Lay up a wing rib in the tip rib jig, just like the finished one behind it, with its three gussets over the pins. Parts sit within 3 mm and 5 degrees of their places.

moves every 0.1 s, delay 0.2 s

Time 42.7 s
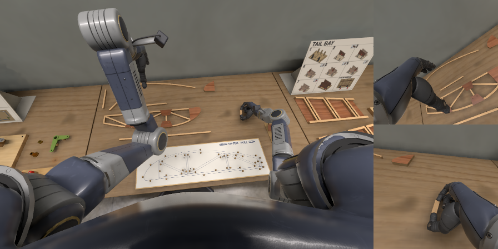C563 R580679358451587509519500598019t517523606i517570608m506544567r490541560l478540554e578626254 L462592348500600500510500400096t515512623i521394624m504394625r487393622l472396602e470608289 E494563

R499499499499500496500
R499499499499500493500
R499499500498500489500
R498498500498500486500
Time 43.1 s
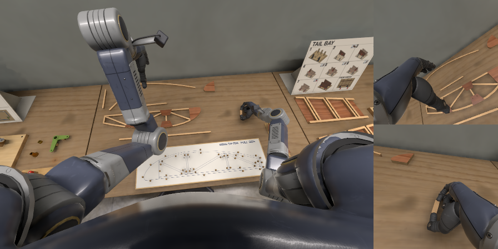C563 R580679358456589508518500598019t517523606i517569608m506544567r490541560l478540554e574627255 L462592348500600500510500400096t515512623i521394624m504394625r487393622l472396602e470608289 E494563

R497498499498500485500
R498498498498500485500
R499498499498500485500
R498499499497500485500
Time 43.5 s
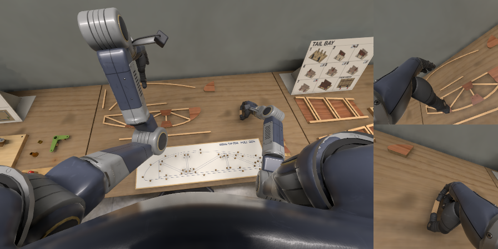C563 R581679358477597505518500598019t517523606i517569608m506544567r490541560l478540554e571628254 L462592348500600500510500400096t515512623i521394624m504394625r487393622l472396602e470608289 E494563

R498499499497500484500
R499499499497500484500
R498499499498499485500
R498499499498499485500
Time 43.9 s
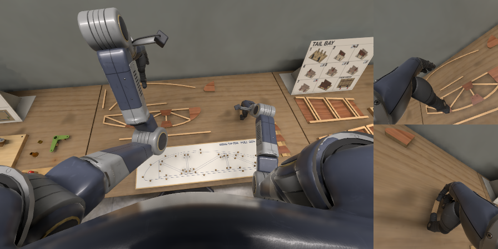C563 R582679358500600500518500598019t517523606i517569608m506544567r490541560l478540554e568629254 L462592348500600500510500400096t515512623i521394624m504394625r487393622l472396602e470608289 E494563

R498499499498500485500
R498499500497500485500
R498499500497500485500
R499499500498500485500
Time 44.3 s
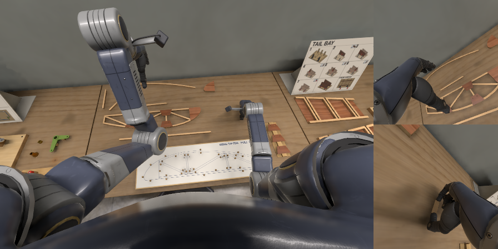C563 R582679358522597497518499598019t517523606i517569608m506544567r490541560l478540554e567629255 L462592348500600500510500400096t515512623i521394624m504394625r487393622l472396602e470608289 E494563

R498500499498500485500
R498500499497500485500
R499499499497500485500
R500499499498500485500
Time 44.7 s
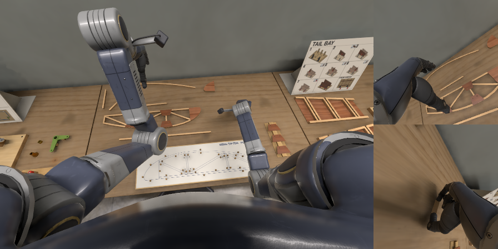C563 R582678358544590493517499598019t517523606i517569608m506544567r490541560l478540554e567629258 L462592348500600500510500400096t515512623i521394624m504394625r487393622l472396602e470608289 E494563

R499500499498500485500e506497512
R499501499498500485500
R499500499498500485500
R498500499498500488500
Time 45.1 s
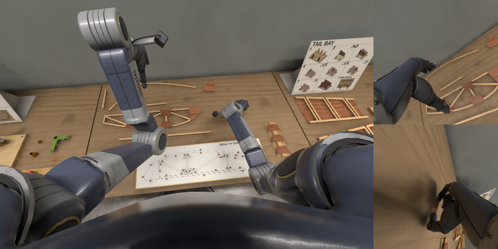C563 R583678358563577490517499598019t517523606i517569608m506544567r490541560l478540554e569628262 L462592348500600500510500400096t515512623i521394624m504394625r487393622l472396602e470608289 E494563

R499500499498500491500
R499499499499500494500
hold
R500499499
